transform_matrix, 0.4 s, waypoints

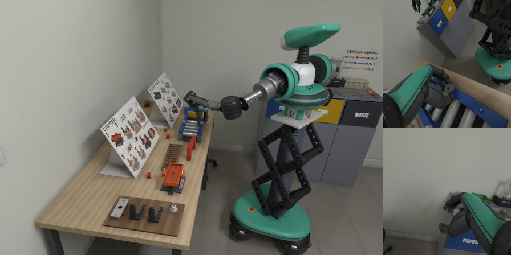R 461 -399 1046, 61 -6 -79, 41 -82 38, 36, tips 15 21 124, 24 73 125, 6 73 125, -10 40 66, -21 39 60. L 403 378 920, 0 1 -100, -11 99 1, 26, tips 15 -26 124, 24 -67 125, 6 -68 125, -10 -43 56, -22 -42 51. Base. Camera -690 1448 1686, 66 -59 -47, -66 -75 3
right matrix: 0.677 0.415 0.608 0.461 0.562 -0.825 -0.063 -0.399 0.475 0.384 -0.791 1.046; gripper: 0.036; thumb: 0.015 0.021 0.124; index: 0.024 0.073 0.125; middle: 0.006 0.073 0.125; ring: -0.010 0.040 0.066; little: -0.021 0.039 0.060
left matrix: -0.994 -0.105 0.002 0.403 -0.105 0.994 0.012 0.378 -0.003 0.011 -1.000 0.920; gripper: 0.026; thumb: 0.015 -0.026 0.124; index: 0.024 -0.067 0.125; middle: 0.006 -0.068 0.125; ring: -0.010 -0.043 0.056; little: -0.022 -0.042 0.051
base: 0.000 0.000 0.000

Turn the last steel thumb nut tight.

right matrix: 0.677 0.414 0.608 0.461 0.562 -0.825 -0.064 -0.399 0.475 0.385 -0.791 1.046; middle: 0.006 0.072 0.125
left matrix: -0.636 -0.772 0.004 0.403 -0.772 0.636 0.009 0.377 -0.010 0.003 -1.000 0.921; gripper: 0.034; thumb: 0.015 -0.021 0.124; index: 0.024 -0.071 0.125; middle: 0.006 -0.071 0.125; ring: -0.010 -0.040 0.063; little: -0.021 -0.039 0.058
